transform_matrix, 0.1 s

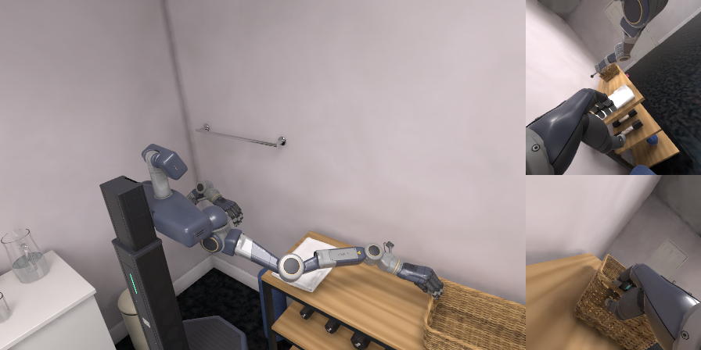R 440 -897 106, 8 -57 -82, 13 -81 57, 7, tips 16 37 123, 21 58 125, 4 59 124, -13 57 121, -28 61 109. L 325 -39 150, -2 -42 -91, 3 90 -43, 48, tips 15 -16 124, 21 -78 125, 4 -78 125, -13 -79 122, -28 -81 109. Camera -543 -1021 999, 68 60 -42, 63 -78 -8
right matrix: 0.988 0.127 0.084 0.440 0.152 -0.810 -0.567 -0.897 -0.004 0.573 -0.819 0.106; gripper: 0.007; thumb: 0.016 0.037 0.123; index: 0.021 0.058 0.125; middle: 0.004 0.059 0.124; ring: -0.013 0.057 0.121; little: -0.028 0.061 0.109
left matrix: -0.999 0.034 -0.017 0.325 0.038 0.904 -0.425 -0.039 0.001 -0.425 -0.905 0.150; gripper: 0.048; thumb: 0.015 -0.016 0.124; index: 0.021 -0.078 0.125; middle: 0.004 -0.078 0.125; ring: -0.013 -0.079 0.122; little: -0.028 -0.081 0.109

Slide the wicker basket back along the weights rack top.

right matrix: 0.989 0.125 0.082 0.450 0.149 -0.809 -0.569 -0.880 -0.005 0.574 -0.819 0.105; gripper: 0.000; thumb: 0.017 0.048 0.120; index: 0.021 0.051 0.122; middle: 0.004 0.058 0.124; ring: -0.012 0.055 0.121; little: -0.027 0.059 0.109
left matrix: -0.999 0.034 -0.017 0.325 0.038 0.904 -0.425 -0.039 0.001 -0.425 -0.905 0.151; thumb: 0.015 -0.015 0.124; index: 0.021 -0.079 0.125; middle: 0.004 -0.079 0.125
